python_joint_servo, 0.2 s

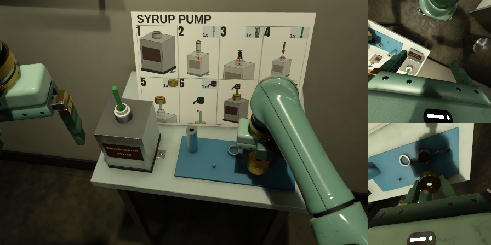R joints 19 46 -7 103 98 -134 -99, 416 -414 75, 0 0 -100, -30 -96 0, 48. L joints 125 7 -96 105 -92 97 -115, 347 -39 337, 0 0 -100, 0 100 0, 110. Torso joints 334. Camera 74 -244 696, 61 -2 -79, -10 -99 -6
right.servo_j([0.326, 0.800, -0.116, 1.800, 1.713, -2.339, -1.720])
right.gripper.move(0.048)
left.servo_j([2.190, 0.116, -1.683, 1.827, -1.614, 1.688, -2.010])
left.gripper.move(0.110)
torso.move(0.334)

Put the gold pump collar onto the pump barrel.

right.servo_j([0.365, 0.862, -0.143, 1.835, 1.822, -2.382, -1.743])
right.gripper.move(0.042)
